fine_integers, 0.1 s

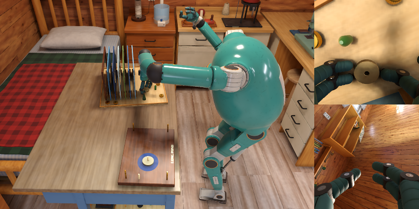R 377 -383 1192, 40 73 56, -88 13 46, 19, tips 0 -19 145, 12 18 147, -12 18 147. L 521 38 847, -1 -1 -100, 13 99 -1, 42, tips 0 30 129, 12 -29 130, -12 -29 130. Base. Camera 161 1278 1765, 18 -76 -62, -97 -23 0
37667,-38316,119194,-2645,10584,15084,1949,0,-1904,14539,1152,1755,14680,-1151,1756,14680,52051,3759,84742,-2053,-31297,105,4213,0,3049,12934,1151,-2870,13044,-1152,-2877,13041,0,0,0

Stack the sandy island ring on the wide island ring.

37694,-38299,119208,-2641,10583,15087,2029,0,-1960,14550,1151,1790,14691,-1151,1791,14691,52051,3763,84546,-2052,-31287,66,3148,0,2507,12934,1151,-2421,13052,-1152,-2429,13045,-24,-1,5
